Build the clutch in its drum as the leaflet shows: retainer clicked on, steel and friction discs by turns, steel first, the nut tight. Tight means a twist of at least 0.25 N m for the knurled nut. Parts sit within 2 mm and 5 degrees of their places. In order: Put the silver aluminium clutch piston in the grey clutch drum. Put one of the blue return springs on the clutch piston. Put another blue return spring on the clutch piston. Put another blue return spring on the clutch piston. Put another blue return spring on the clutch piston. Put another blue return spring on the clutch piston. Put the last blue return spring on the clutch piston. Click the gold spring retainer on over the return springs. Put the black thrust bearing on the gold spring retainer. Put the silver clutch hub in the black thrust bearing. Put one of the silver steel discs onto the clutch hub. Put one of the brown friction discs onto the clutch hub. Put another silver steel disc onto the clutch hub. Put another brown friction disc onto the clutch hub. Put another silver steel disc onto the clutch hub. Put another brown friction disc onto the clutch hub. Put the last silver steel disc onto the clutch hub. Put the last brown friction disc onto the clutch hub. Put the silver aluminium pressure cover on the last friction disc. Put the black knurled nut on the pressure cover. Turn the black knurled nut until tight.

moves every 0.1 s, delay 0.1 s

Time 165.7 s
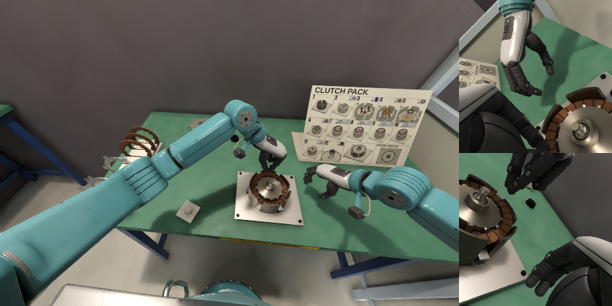C547 R571619320495599511458488590040t515519624i523574625m507574625e624576234 L533609332500600499400500501000t515460624i517449626m506456568e450578300

L500515500
L500508501t501497499
L500503502
L500501503
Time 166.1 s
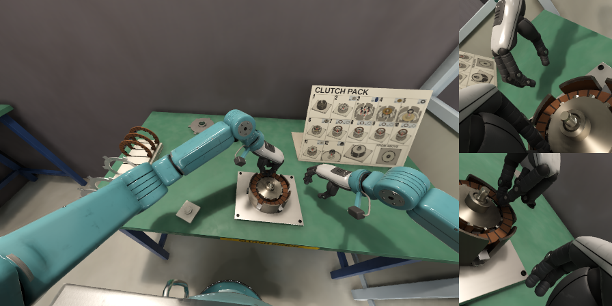C547 R571619320495599511458488590040t515519624i523574625m507574625e624576234 L533615333500600500400500499000t514460623i517449626m506456568e450581298

L500501503
L500501504
L500501504t501495499i501504499m500500501
L500500504t501491498i501509497m500500499
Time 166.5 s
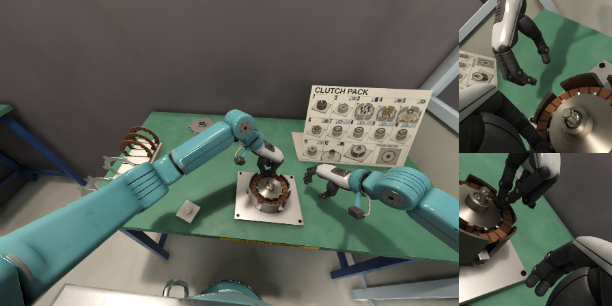C547 R571619320495599511458488590040t515519624i523574625m507574625e624576234 L533615334500600500400500499000t515460623i518449625m506456568e450580299

L500499504t501489497i501510496m500500497
L500497503i501510496
L500491502m500500497
L500486501i501510496m500499498
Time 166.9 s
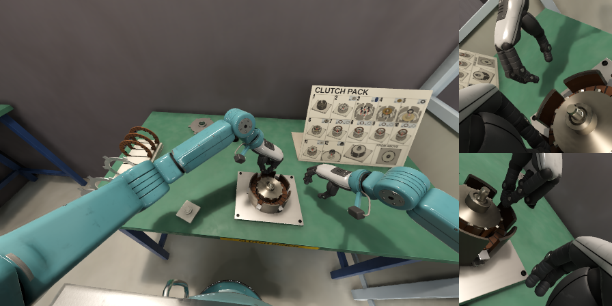C547 R571619320495599511458488590040t515519624i523574625m507574625e624576234 L533615335500600500400500499000t515459624i518450625m506456565e451580299

L500489500t502490497m500499498
Lt501497499i500503499
Lm500500501
Lt501497499m500501503
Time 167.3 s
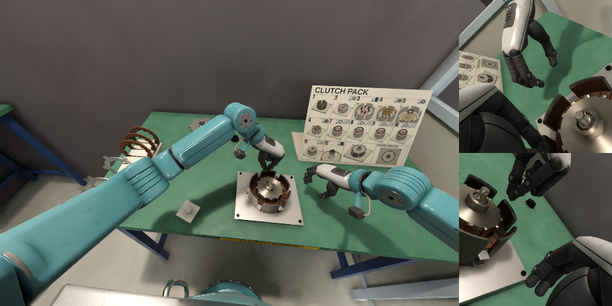C547 R571619320495599511458488590040t515519624i523574625m507574625e624576234 L533611335500600500400500499000t514459624i517449626m506455563e451578300

Lt501497499m500501504
L494498501500498500500t501499499i500502499
L483493502499495499500t501504500i499495501m500501504
L469488504497492498500t501510500i499488500m500500506e469503501
